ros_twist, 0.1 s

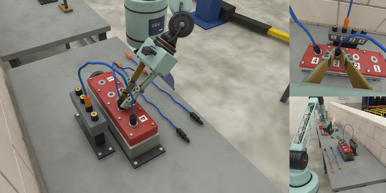R 747 -571 159, 0 -70 -71, -100 0 0, 24. Camera 1326 -846 798, -61 38 -70, 53 85 0

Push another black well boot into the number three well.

twist: {linear: {x: -0.003, y: 0.001, z: 0.003}, angular: {x: 0.00, y: 0.00, z: 0.00}}
gripper: {position: 0.000}
